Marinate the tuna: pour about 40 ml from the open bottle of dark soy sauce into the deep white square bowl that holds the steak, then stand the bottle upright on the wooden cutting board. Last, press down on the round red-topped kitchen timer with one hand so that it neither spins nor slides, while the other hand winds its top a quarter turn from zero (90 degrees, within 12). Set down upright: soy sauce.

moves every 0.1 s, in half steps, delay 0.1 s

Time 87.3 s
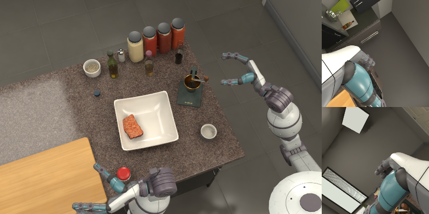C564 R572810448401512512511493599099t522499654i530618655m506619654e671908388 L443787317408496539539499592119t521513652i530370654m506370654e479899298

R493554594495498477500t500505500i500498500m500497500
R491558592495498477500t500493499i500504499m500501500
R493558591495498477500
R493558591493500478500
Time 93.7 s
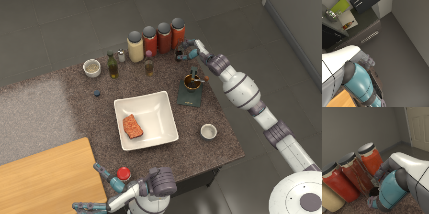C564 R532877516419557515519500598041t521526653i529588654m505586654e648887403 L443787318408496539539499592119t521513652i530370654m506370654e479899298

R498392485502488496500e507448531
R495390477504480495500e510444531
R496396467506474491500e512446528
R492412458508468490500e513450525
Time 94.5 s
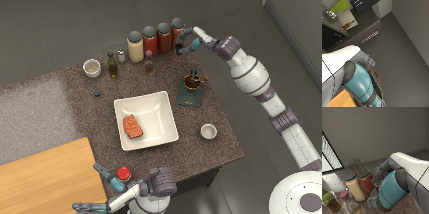C564 R528843500425566495484489598041t521526653i529588654m505585654e651869412 L443787318408496539539499592119t521513652i530370654m506370654e479899298

R450500401515478491500
R447510399516484492500
R446518402516488492500e494528487
R446524402515492493500e492528486
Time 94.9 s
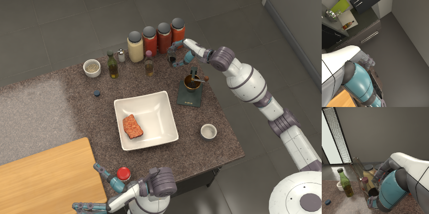C564 R519844480430571494470479593041t521525653i529588654m505585654e650872411 L443787318408496539539499592119t521513652i530370654m506370654e479899298

R444528403516494495500e485532483
R444530403517494494500e480534479
R445534404521496492500e477532479
R447534408527496490500e478528480
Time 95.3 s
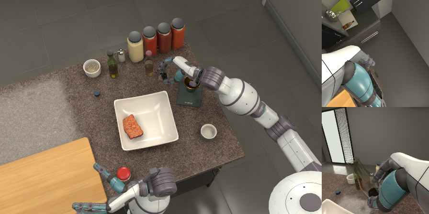C564 R508850460434575500465469589040t521525653i529588654m505585654e647879408 L443787318408496539539499592119t521513652i530370654m506370654e479899298

R450534416533496489500e479524482
R462530434535496488500
R474524455534496486500
R487522480535498485500
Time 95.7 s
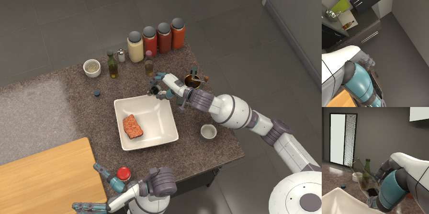C564 R499857446440578517461453579040t521525653i529588654m505585654e643884404 L443787317408496539539499592119t521513652i530370654m506370654e479899298

R495518496535498485500
R501516506535500485500
R505514508535500485500
R504514507537498487500e517492508
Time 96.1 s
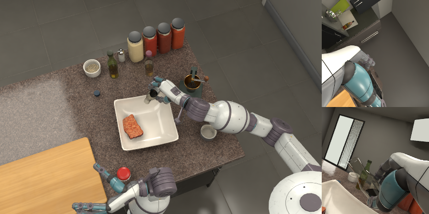C564 R498861446448577536454439565040t521525653i529588654m505585654e644884404 L443787317408496539539499592119t521513652i530370654m506370654e479899298

R505512508535498488500e517492508
R504512507532500487500e513496506
R503512505530500488500e508498502
R501512502527500490500e508498502
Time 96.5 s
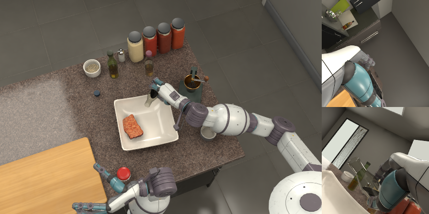C564 R499863448455571554448430548040t521525653i529588654m505585654e647883405 L443787318408496539539499592119t521513652i530370654m506370654e479899298

R501508502522500491500e506498501
R500508500521500492500e503500501
R500506500517500494500
R500506500513500494500
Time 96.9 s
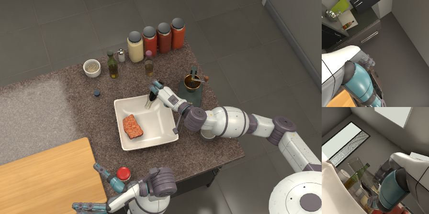C564 R499865449459564566443426536040t521525653i529588654m505585654e648883405 L443787318408496539539499592119t521513652i530370654m506370654e479899298

R501502502510500496500
R500500500
R502502499502500499500
hold
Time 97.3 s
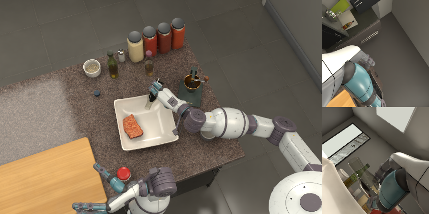C564 R499866449461561569442425532040t521525653i529588654m505585654e649883405 L443787318408496539539499592119t521513652i530370654m506370654e479899298

hold
hold
hold
hold
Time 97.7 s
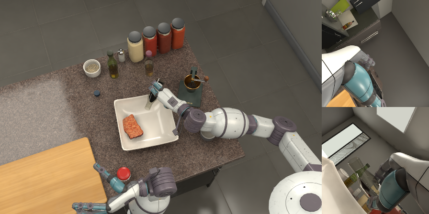C564 R500866449461561569441426532040t521525653i529588654m505585654e649883405 L443787318408496539539499592119t521513652i530370654m506370654e479899298

hold
hold
hold
hold
